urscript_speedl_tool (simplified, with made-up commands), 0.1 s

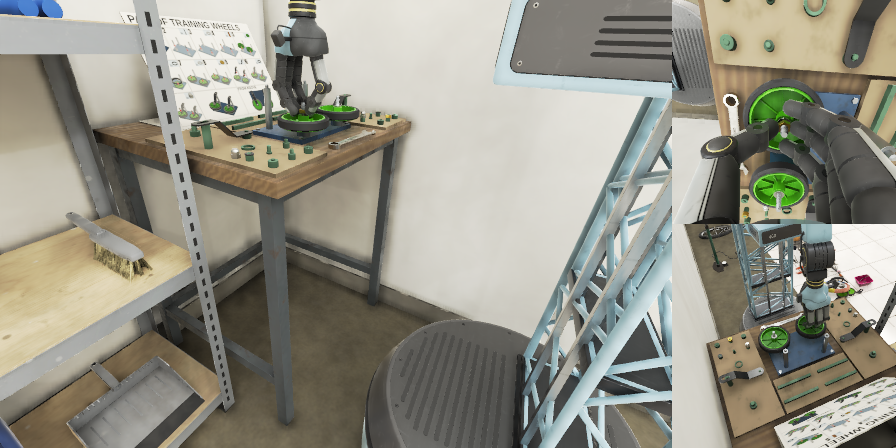R -74 128 812, 0 100 0, -86 0 51, 13, tips 0 -19 175, 30 7 176, 0 18 178, -30 4 176. Base. Camera 1012, 2 49 87, 100 -3 0

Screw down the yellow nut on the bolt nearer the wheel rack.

speedl(in_tool([0.000, 0.000, 0.000, -0.01, 0.01, 1.85]), a=5)
rq_move(255)
set_thumb([0.000, 0.000, 0.000])
set_index([0.000, 0.000, 0.000])
set_middle([0.000, 0.000, 0.000])
set_ring([0.000, 0.000, 0.000])
set_base([0.000, 0.000, 0.00])
